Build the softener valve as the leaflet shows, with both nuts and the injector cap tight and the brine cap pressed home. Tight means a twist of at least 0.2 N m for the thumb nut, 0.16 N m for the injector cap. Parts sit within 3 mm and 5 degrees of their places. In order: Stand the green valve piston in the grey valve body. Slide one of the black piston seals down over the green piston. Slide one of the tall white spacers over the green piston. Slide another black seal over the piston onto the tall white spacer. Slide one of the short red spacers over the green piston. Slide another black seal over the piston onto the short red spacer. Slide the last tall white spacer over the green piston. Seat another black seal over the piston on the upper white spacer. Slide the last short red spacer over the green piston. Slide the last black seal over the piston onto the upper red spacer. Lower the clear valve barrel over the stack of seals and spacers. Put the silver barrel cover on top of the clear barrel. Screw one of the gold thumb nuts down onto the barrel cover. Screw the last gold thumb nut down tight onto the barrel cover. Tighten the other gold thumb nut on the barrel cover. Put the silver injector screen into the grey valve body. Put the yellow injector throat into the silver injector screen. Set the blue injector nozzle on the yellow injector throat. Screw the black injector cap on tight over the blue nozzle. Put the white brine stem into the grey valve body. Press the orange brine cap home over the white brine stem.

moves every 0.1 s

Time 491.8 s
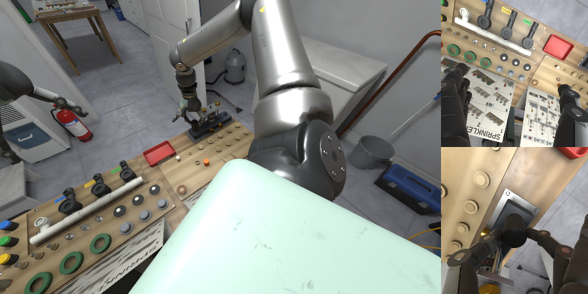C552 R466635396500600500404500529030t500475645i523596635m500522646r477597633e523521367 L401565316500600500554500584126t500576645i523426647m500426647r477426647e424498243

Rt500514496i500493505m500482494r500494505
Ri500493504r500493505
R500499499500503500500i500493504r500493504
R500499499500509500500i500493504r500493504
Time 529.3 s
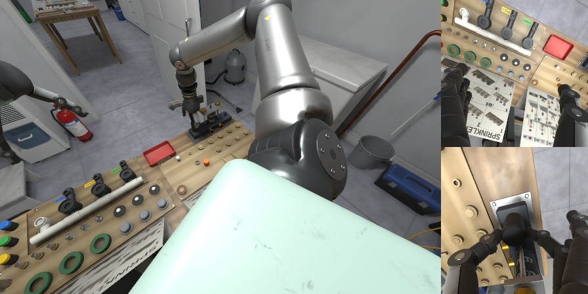C552 R466635397500600500457500590029t500475645i523580644m500522646r477584643e526526369 L401565316500600500554500584126t500576645i523426647m500426647r477426647e424498243

R500498499501523500500
R500499499500516500500
R500499499500508500500
hold
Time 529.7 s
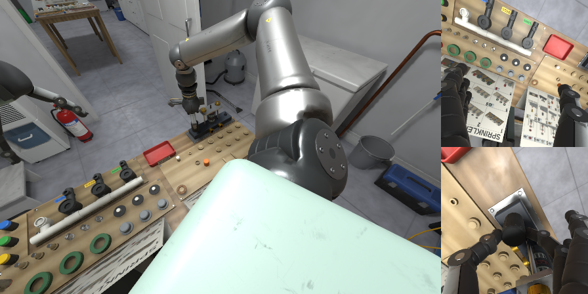C552 R466635397500600500482500598029t500475645i523578645m500522646r477582644e527528369 L401565316500600500554500584126t500576645i523426647m500426647r477426647e424498243

hold
R500498499500500500500t500510497m500487496r500499500
Rt500504499m500496499
Rt500499500m500501500r500501500
Rr500501500
Rt500499500m500501500
Rm500501500
R500499498t500498500m500503500
Rt500497500
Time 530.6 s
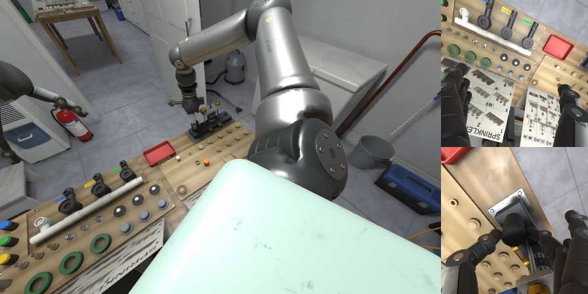C552 R466635397500600500482500598035t500472645i523578645m500525646r477582644e527528369 L401565316500600500554500584126t500576645i523426647m500426647r477426647e424498243

Rt500497500
Ri500508496m500502500r500507496
R501499498500499500500t500499500i500514492m500502500r500513491
R501499499500492500500i500519488r500514490
R501499499500484500500i500513491r500513491
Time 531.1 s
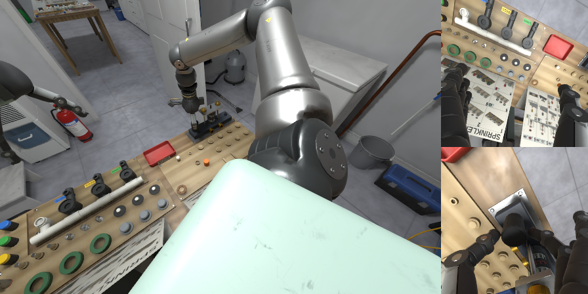C552 R466635397500600500480500598040t500469645i523587641m500527646r477590639e527527369 L401565316500600500554500584126t500576645i523426647m500426647r477426647e424498243

R500499498500475500500i500511492m500501501r500510493
R500499497500468500500i500507494
R500498498500465500500i500506496r500503497
R501498499500464500500r500501499
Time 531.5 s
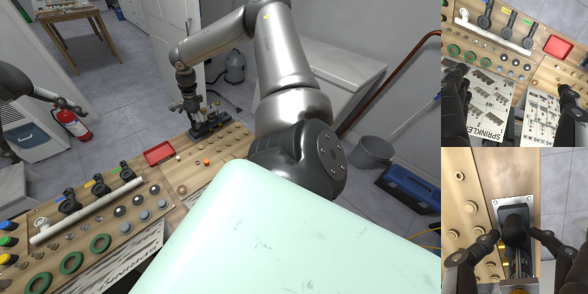C552 R466635396500600500442500582041t500469645i523600631m500529647r477601631e525525368 L401565316500600500554500584126t500576645i523426647m500426647r477426647e424498243

R501499498500464500500r500503498
R501499498500466501500r500503498
R500498499500472501500
R501498498501480500500r500501499
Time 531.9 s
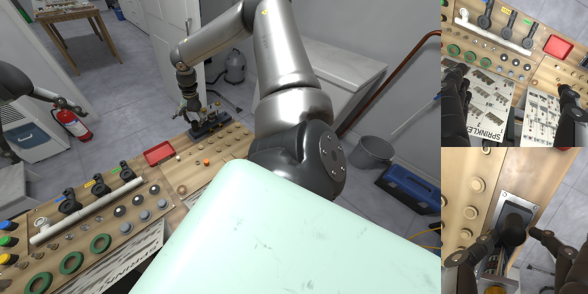C552 R466635396500600500409500542041t500469645i523602629m500529647r477602629e524522367 L401565316500600500554500584126t500576645i523426647m500426647r477426647e424498243

R501499498501490500500
R500499499500497500500r500502498
hold
hold
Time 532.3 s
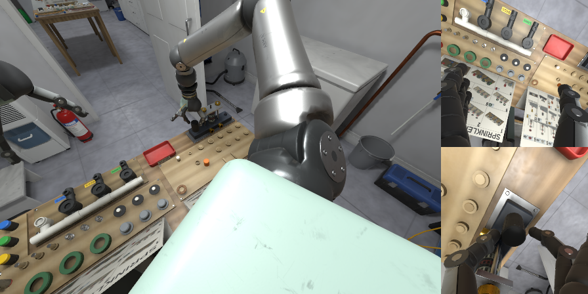C552 R466635397500600500404500529041t500469645i523602629m500529647r477601631e523521367 L401565316500600500554500584126t500576645i523426647m500426647r477426647e424498243

R501499498t500502500m500497500r500502498
Rt500505500m500494500
hold
Rt500505500m500495500r500502498
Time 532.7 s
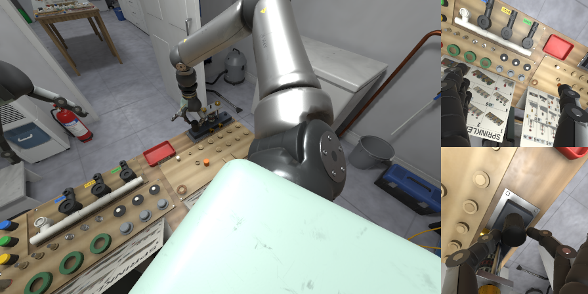C552 R466635396500600500404500529034t500472645i523602629m500525647r477601631e523521367 L401565316500600500554500584126t500576645i523426647m500426647r477426647e424498243

Rt500502500m500497499
Rt500506498i500497502m500490497r500500499
Rt500511497i500494505m500483494r500497502
Rt500512496i500494505m500481493r500494505
Rt500513496i500494505m500481493r500494504
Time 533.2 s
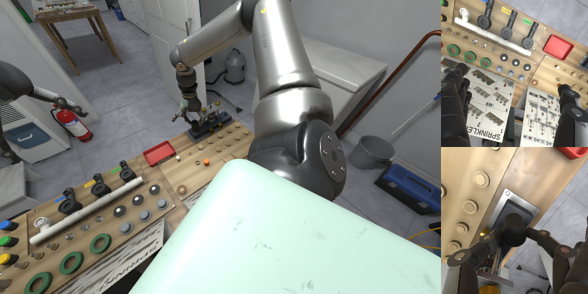C552 R466635396500600500404500529030t500474645i523598633m500522646r477595636e523521367 L401565316500600500554500584126t500576645i523426647m500426647r477426647e424498243

Ri500494505m500482494r500496503
R500498499500501500500i500493505r500497502
R500498499500506500500i500493504r500494504
R501498499500512500500i500493504r500496503
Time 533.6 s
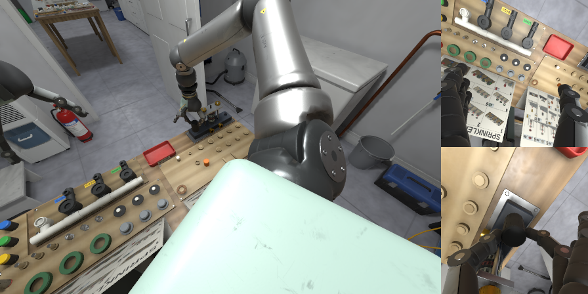C552 R466635396500600500406500533030t500474645i523590639m500522646r477590639e523522367 L401565316500600500554500584126t500576645i523426647m500426647r477426647e424498243

R501498499500520500500i500493504r500496502
R500498499501526500500t500512496i500493504m500483494
R500498499501528500500t500511497i500493504r500500499
R500498499500529500500i500494503r500497501
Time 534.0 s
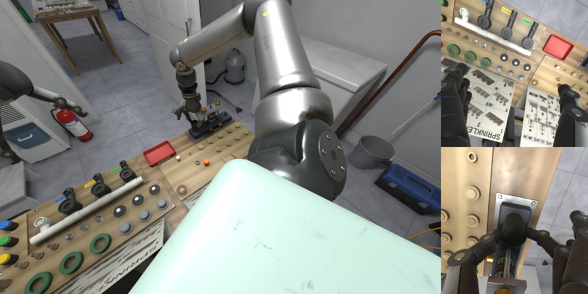C552 R466635396500600500420500559030t500474645i523584642m500522646r477586642e525524368 L401565316500600500554500584126t500576645i523426647m500426647r477426647e424498243

R500498499500529500500i500495502r500495503
R500498499500529500500m500484495r500493504
R500498499500529500500r500494503
R501498499500528500500r500497501
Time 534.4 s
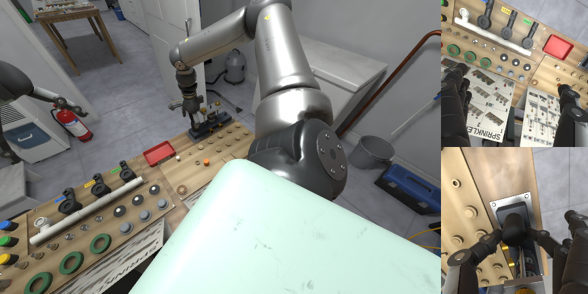C552 R466635397500600500458500591030t500474645i523578645m500522646r477580644e526526369 L401565316500600500554500584126t500576645i523426647m500426647r477426647e424498243

R501499499500522500500
R501499499500516500500t500511497r500499500
R501498499500509500500
hold
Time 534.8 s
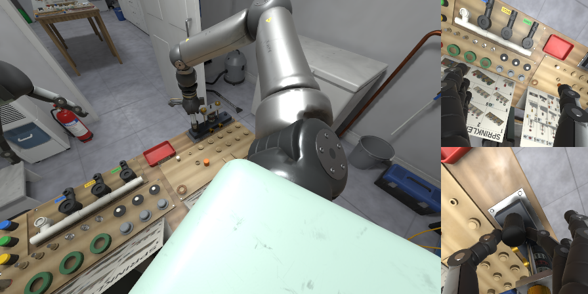C552 R466635397500600500482500598030t500474645i523577645m500522646r477578645e527528369 L401565316500600500554500584126t500576645i523426647m500426647r477426647e424498243

hold
Rt500508498m500489497
Rt500503499m500496499
Rt500499500m500501500
hold
Rt500499500m500501500
Rm500501500
Rt500497500m500503500
Rt500496500m500504500
Rt500496500
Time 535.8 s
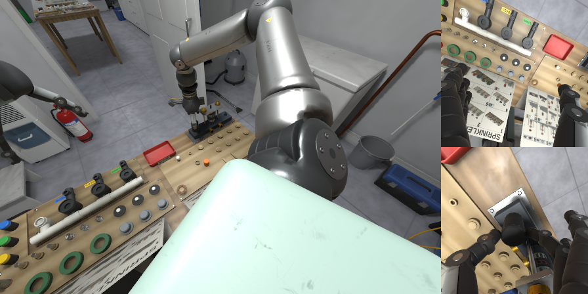C552 R466635397500600500482500598036t500471645i523577645m500525647r477578645e527528369 L401565316500600500554500584126t500576645i523426647m500426647r477426647e424498243

R500499498t500498500i500509495m500503500r500509495
R500499498500499500500t500500499i500517491r500516491
R500499498500492500500t500501500i500517491r500517490
R500499498501484500500i500513492r500513492
